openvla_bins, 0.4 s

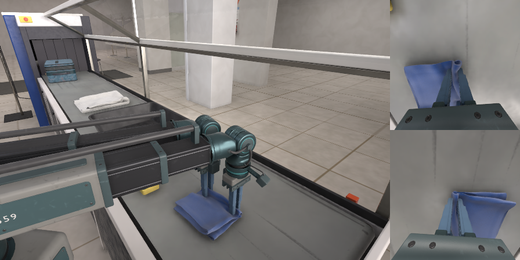R 123 242 679, 3 90 43, -78 29 -56, 11. L 43 209 751, 3 90 42, 78 -29 56, 14. Camera 529, -1 -91 -42

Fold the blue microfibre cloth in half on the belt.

128 128 127 128 128 128 27 127 128 127 129 127 128 133
